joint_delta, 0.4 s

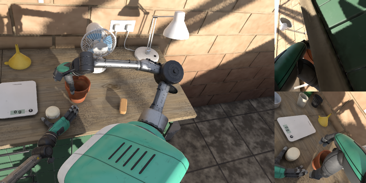R joints 2 114 31 123 91 -75 60, 454 -294 223, 0 0 -100, 97 -26 0, 84, tips 15 -3 124, 24 96 126, 6 96 126, -10 40 66, -22 39 60. L joints 90 8 -111 92 -58 -21 63, 475 -264 21, 79 -58 -20, 58 81 -10, 96, tips 10 20 119, 21 -108 123, 4 -142 112, -16 -136 106, -36 -119 90. Torso joints 226. Camera 19 245 974, 16 -67 -72, -87 -44 22

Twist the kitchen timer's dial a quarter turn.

R501500500500501499499501t500499500i500500500m500500500r500500500l500500500 L533526477563546468470500t500500500i500499500m500500500r500500500l500500500
